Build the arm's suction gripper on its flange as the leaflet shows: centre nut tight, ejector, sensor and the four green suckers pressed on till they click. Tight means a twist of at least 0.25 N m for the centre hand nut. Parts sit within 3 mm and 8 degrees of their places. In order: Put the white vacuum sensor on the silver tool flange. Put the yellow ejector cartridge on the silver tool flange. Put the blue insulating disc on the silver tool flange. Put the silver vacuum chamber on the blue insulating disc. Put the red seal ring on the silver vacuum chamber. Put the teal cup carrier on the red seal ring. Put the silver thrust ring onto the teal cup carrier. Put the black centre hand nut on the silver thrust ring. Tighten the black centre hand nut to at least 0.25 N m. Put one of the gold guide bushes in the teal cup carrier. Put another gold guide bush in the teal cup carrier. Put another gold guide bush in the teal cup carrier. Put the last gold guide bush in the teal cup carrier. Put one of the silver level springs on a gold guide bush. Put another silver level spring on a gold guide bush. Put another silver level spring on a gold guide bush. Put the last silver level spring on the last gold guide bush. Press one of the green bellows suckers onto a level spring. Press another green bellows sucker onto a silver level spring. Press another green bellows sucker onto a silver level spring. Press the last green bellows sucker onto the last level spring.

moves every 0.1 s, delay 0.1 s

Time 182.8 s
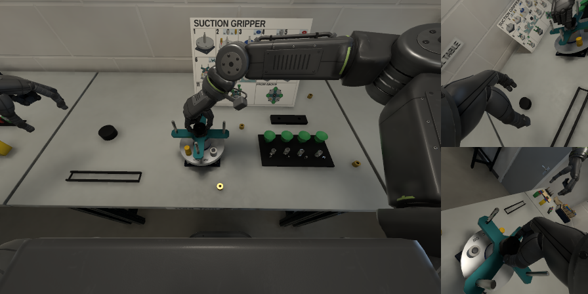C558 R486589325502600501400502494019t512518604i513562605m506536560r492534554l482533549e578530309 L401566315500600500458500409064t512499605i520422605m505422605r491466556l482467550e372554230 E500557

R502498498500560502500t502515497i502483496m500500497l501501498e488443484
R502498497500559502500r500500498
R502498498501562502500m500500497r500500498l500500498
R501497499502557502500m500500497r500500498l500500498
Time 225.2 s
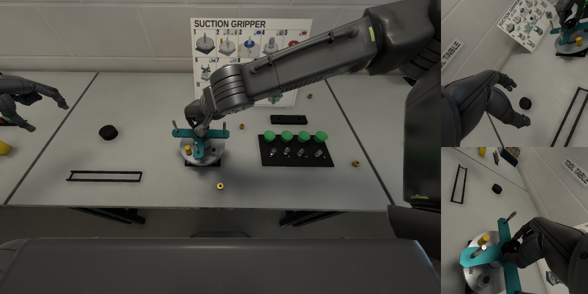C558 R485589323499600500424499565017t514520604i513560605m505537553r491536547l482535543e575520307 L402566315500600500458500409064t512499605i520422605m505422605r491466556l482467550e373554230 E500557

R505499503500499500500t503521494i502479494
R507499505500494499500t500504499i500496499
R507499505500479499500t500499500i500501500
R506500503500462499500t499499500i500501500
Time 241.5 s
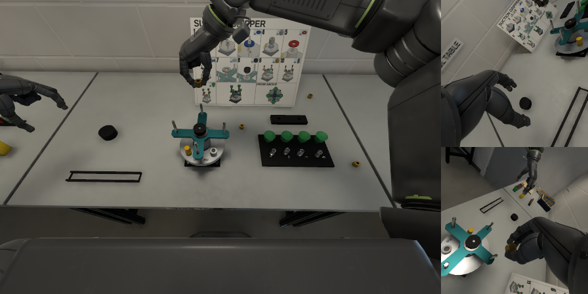C558 R486567341501600499400501497011t513526605i521549606m506551606r492534550l482533545e574528309 L401566315500600500458500409064t512499605i520422605m505422605r491466556l482467550e373554230 E500557

R501526499501502500500
R501515499
R501508499
hold
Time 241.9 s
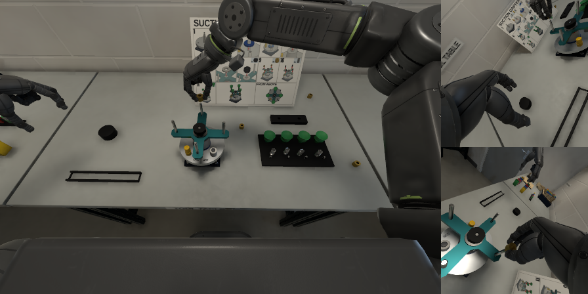C558 R486575342501600500400501499011t513526605i521549606m506551606r492534550l482533545e575530310 L401566315500600500458500409064t512499605i520422605m505422605r491466556l482467550e372554230 E500557

hold
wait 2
R501500499
R500501499
R500502499
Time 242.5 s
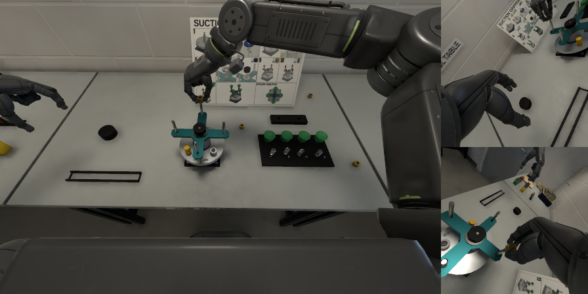C558 R486576342501600500400501499011t513526605i521549606m506551606r492534550l482533545e575530310 L401566315500600500458500409064t512499605i520422605m505422605r491466556l482467550e372554230 E500557

R501504499
R501505499
R501506499
R501506499
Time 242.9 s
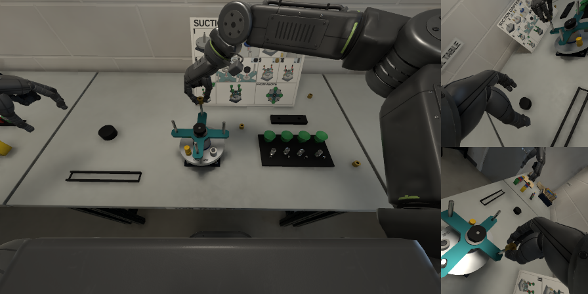C558 R486578342501600500400501499011t513526605i521549606m506551606r492534550l482533545e575531310 L401566315500600500458500409064t512499605i520422605m505422605r491466556l482467550e372554230 E500557

R501507498
R501507498
R501507499
R501507499
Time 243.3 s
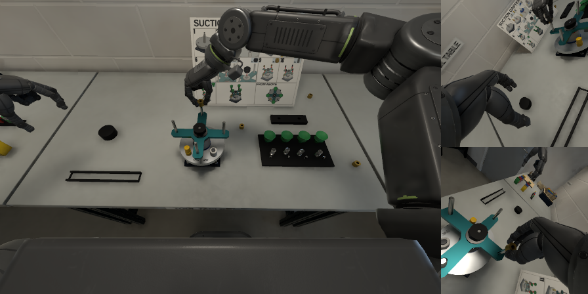C558 R486580342501600500400501499011t513526605i521549606m506551606r492534550l482533545e575533310 L401566315500600500458500409064t512499605i520422605m505422605r491466556l482467550e372554230 E500557

R501507499
R501507499
R501506499t502510498m499494497r499501499l500501499
R501506499
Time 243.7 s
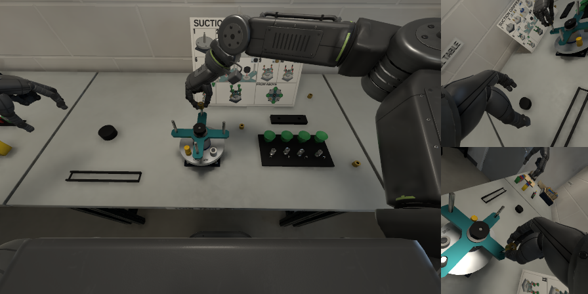C558 R486582342501600500400501499011t513526605i521549606m506551606r492534550l482533545e575534310 L401566315500600500458500409064t512499605i520422605m505422605r491466556l482467550e372554230 E500557

R501507499
R501507498
R501507498
R501507499
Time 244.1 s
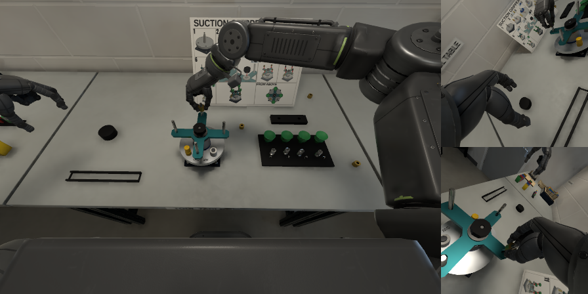C558 R486585342501600500400501499011t514526605i521549606m505550605r491534549l482534544e575535311 L401566315500600500458500409064t512499605i520422605m505422605r491466556l482467550e372554230 E500557

R501507499t500510497r500501499l500501500
R501507499
R501507499
R501507499e500501500
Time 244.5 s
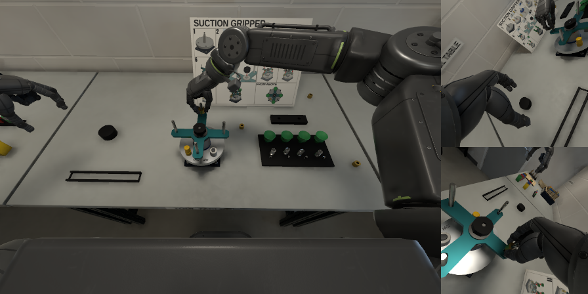C558 R486587342501600500400501499011t514526605i521549606m505550605r491535548l482535544e575537311 L401566315500600500458500409064t512499605i520422605m505422605r491466556l482467550e372554230 E500557

R501507499
R501506499
R501505499t499510497
R501505499
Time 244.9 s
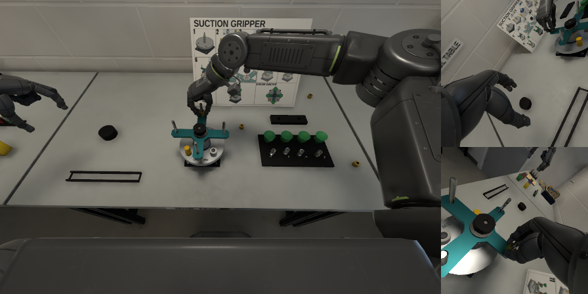C558 R486590342501600500400501499011t514526605i521549606m505550605r491535548l482535544e575537311 L401566315500600500458500409064t512499605i520422605m505422605r491466556l482467550e372554230 E500557

R501504499
R501503499
hold
R501499499
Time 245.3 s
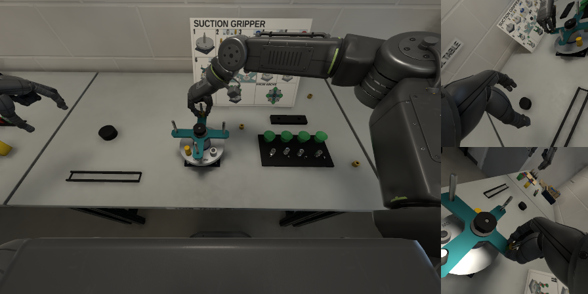C558 R486591342501600500400501499011t513526605i521548605m505550605r491535548l482535544e575538311 L401566315500600500458500409064t512499605i520422605m505422605r491466556l482467550e372554230 E500557

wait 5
Rt499508498i499496499m500496499
Rt500503500i500499500m500499500
Rt500499500i500501500m500501500
Rt500499500
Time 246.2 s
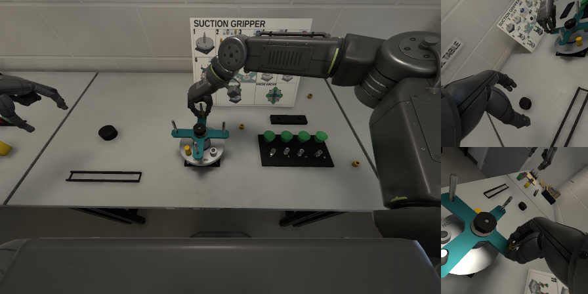C558 R486591342501600500400501499014t513524605i521550606m505552606r491535548l482535544e575538311 L401566315500600500458500409064t512499605i520422605m505422605r491466556l482467550e372554230 E500557

Rt500498500i500502500m500502500
Rt500498500i500502500m500502500
Rt500495500i500506500m500505500r500500501l500500501
Rt500491499i501513499m500510499r500499504
Rt500494499i499511499l501498503
Ri499506500m501506500r500500502l501498503
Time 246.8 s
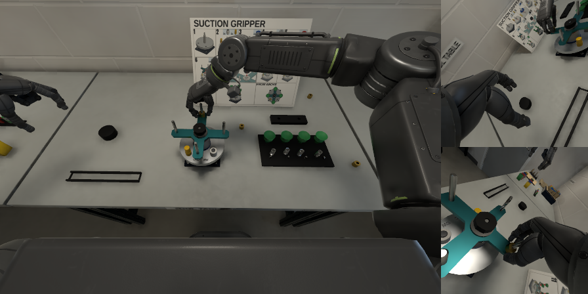C558 R486591342501600500400501499031t513517605i521561605m505560605r491534551l482534545e575538311 L401566315500600500458500409064t512499605i520422605m505422605r491466556l482467550e372554230 E500557

Rr500500502l500499502
Rl500500501
R501498499r500500502l500500501
R501488499r500500502l501499502
R502475499l500500501
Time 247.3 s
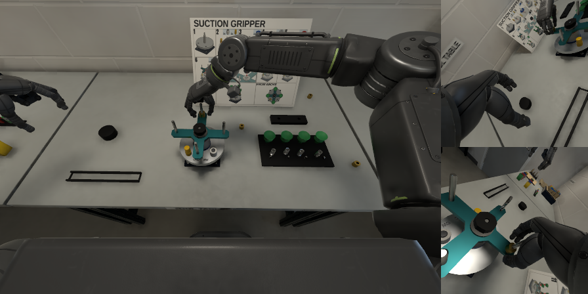C558 R486591342501600500400501499034t513516604i520562606m506562605r492534553l482533548e575537311 L401566315500600500458500409064t512499605i520422605m505422605r491466556l482467550e372554230 E500557

R509461501500503501500l500500502
R519454503500505501500r500499501
R537464508500510500500e528481486
R554481512500515500500e540487481
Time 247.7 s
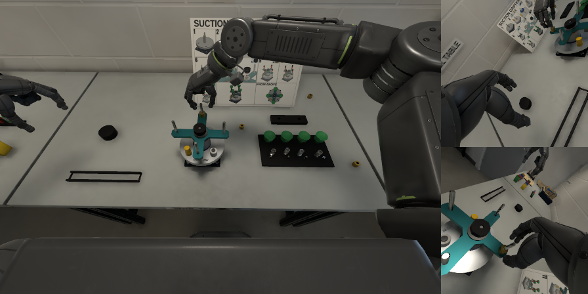C558 R489579343500600500400500503034t513516604i520562606m506562605r492534555l482533550e580532309 L401566315500600500458500409064t512499605i520422605m505422605r491466556l482467550e373554230 E500557

R566498515500519500500e547495477
R570507517500521500500e549501474
R572511517500523500500e546504473
R571512517500523500500e542504472
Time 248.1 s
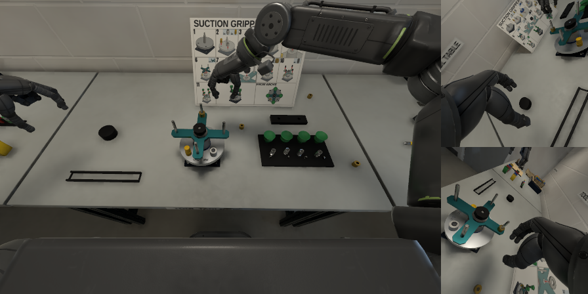C558 R509578348500600500403500523034t513516604i520562606m506562605r492533555l482533550e595531301 L401566315500600500458500409064t512499605i520422605m505422605r491466556l482467550e372554230 E500557

R571513517500524500500
R571513517500525499500
R571513517500525499500
R571513517500526499500
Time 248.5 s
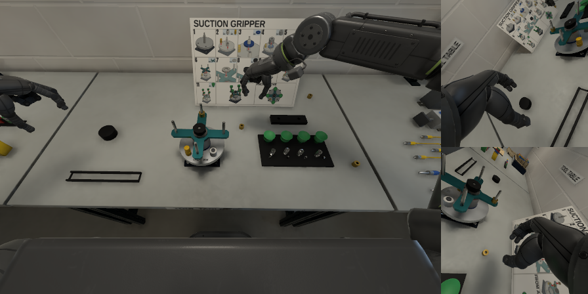C558 R532582354500600500413500549034t513516604i520562606m506562605r492533555l482533550e607533291 L401566315500600500458500409064t512499605i520422605m505422605r491466556l482467550e372554230 E500557

R570513517500526500500e524505474
R570513517500526500500
R569512517501525500500
R569512517501525499500
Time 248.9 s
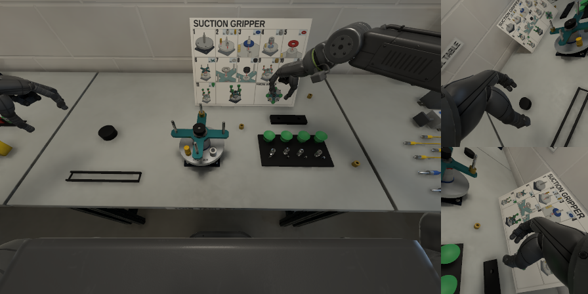C558 R554586360499600500430500572034t513516604i520562606m506562605r492533555l482533550e615535283 L401566315500600500458500409064t512499605i520422605m505422605r491466556l482467550e372554230 E500557

R569513517500526499500
R569514519500526499500e508505489
R566515526500526500500e501504500
R562517534500525499500
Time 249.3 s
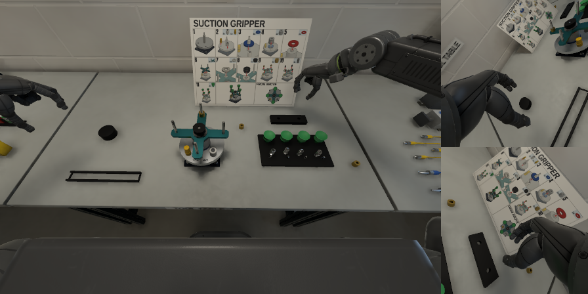C558 R576591367500600500453500588034t513516604i520562606m506562605r492533555l482533550e618538279 L401566315500600500458500409064t512499605i520422605m505422605r491466556l482467550e372554230 E500557

R553519545501524499500
R544521553501523499500
R535525558501522499500
R528530557501521499500
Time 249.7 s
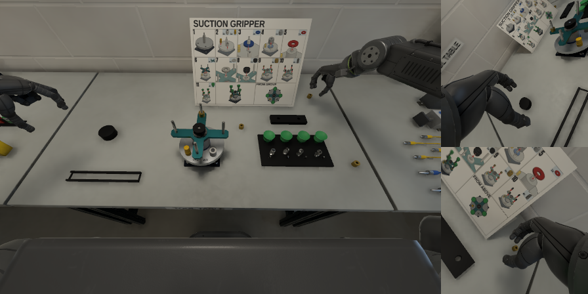C558 R594597381499600500478500598034t513516604i520562606m506562605r492533555l482533550e611541289 L401566315500600500458500409064t512499605i520422605m505422605r491466556l482467550e372554230 E500557

R519534545501518499500
R511535529501514499500
R505528515502509499500
R501519506
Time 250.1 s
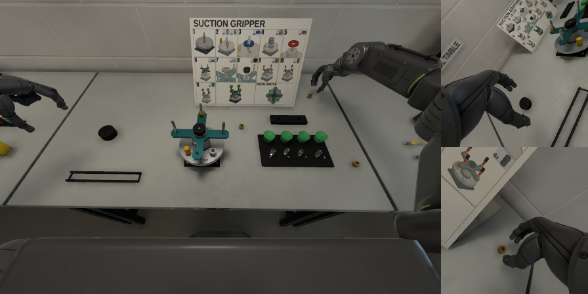C558 R600608395499600499497501600034t513516604i520562606m506562605r492533555l482533550e600549299 L401566315500600500458500409064t512499605i520422605m505422605r491466556l482467550e372554229 E500557

R500511502
R499506500
hold
hold
